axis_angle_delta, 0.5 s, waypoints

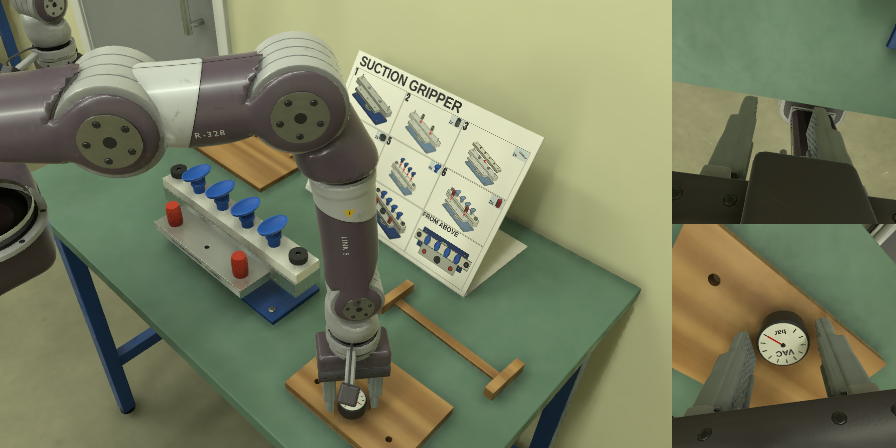R 362 -423 49, 0 0 -100, -77 63 0, 52. L 349 252 212, 0 0 -100, 0 -100 0, 44. Base. Camera -35 -786 838, 54 53 -65, 70 -71 0

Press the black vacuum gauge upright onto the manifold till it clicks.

right position: 0.0 -0.1 -0.7; rotation: -0.51 -0.86 -0.04 0.2
left position: 0.0 0.0 0.0; rotation: -1.00 0.03 0.03 0.1
base: 0.0 0.0 0.0
